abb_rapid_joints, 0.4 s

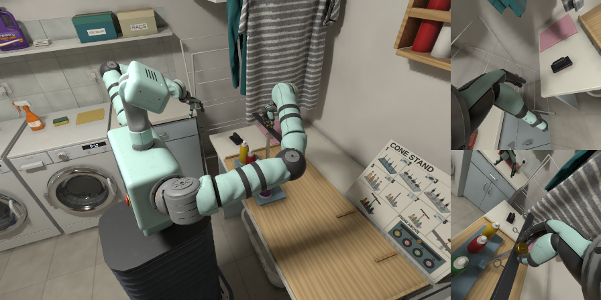R joints 92 37 -55 76 123 -86 12, 532 14 317, 0 0 -100, 30 95 0, 21, tips 6 23 104, 22 55 105, 5 59 105. L joints 28 127 -37 128 88 -47 79, 382 443 227, 0 0 -100, -94 -34 1, 81, tips 13 10 103, 18 -89 104, 3 -90 105. Torso joints 299. Base. Camera -52 -672 861, 38 70 -60, 86 -51 -6
T_ROB_R: MoveAbsJ [92.2,36.5,-54.8,76.2,122.7,-86.0,11.6], vmax, fine, tool0;
T_ROB_R: g_MoveTo 20.8;
T_ROB_R: Set_thumb [6.1,23.4,103.7];
T_ROB_R: Set_index [22.4,54.6,104.5];
T_ROB_R: Set_middle [4.7,58.9,105.4];
T_ROB_L: MoveAbsJ [27.8,126.6,-36.9,128.5,88.2,-46.7,78.7], vmax, fine, tool0;
T_ROB_L: g_MoveTo 80.6;
T_ROB_L: Set_thumb [12.7,10.4,103.3];
T_ROB_L: Set_index [17.8,-89.0,104.3];
T_ROB_L: Set_middle [3.4,-89.5,105.2];
Set_torso [298.8];
Set_base [0.0,0.0,0.0];

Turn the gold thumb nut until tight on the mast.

T_ROB_R: MoveAbsJ [92.7,29.6,-50.2,61.0,138.1,-101.2,-11.9], vmax, fine, tool0;
T_ROB_R: g_MoveTo 35.2;
T_ROB_R: Set_thumb [11.8,15.9,104.7];
T_ROB_R: Set_index [21.0,61.9,105.0];
T_ROB_R: Set_middle [5.2,63.3,105.4];
T_ROB_L: MoveAbsJ [27.8,126.8,-37.0,128.6,88.1,-46.6,78.8], vmax, fine, tool0;
T_ROB_L: Set_thumb [12.7,10.3,103.3];
Set_base [-0.1,0.0,0.0];
